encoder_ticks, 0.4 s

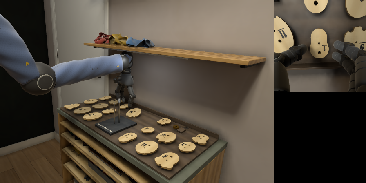R joints 32 2 10 66 -26 -98 -52, 919 -305 51, 2 0 -100, 36 93 1, 62, tips 0 -43 177, 15 41 178, -15 41 178. Torso joints 946. Base. Camera -11 -910 441, 84 47 -28, 50 -86 4
2416,2070,2159,2804,1748,931,1457,62,0,-43,177,15,41,178,-15,41,178,946,0,0,2048

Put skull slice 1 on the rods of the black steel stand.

2420,2074,2159,2793,1748,938,1455,62,0,-43,177,15,42,178,-15,42,178,946,0,0,2048
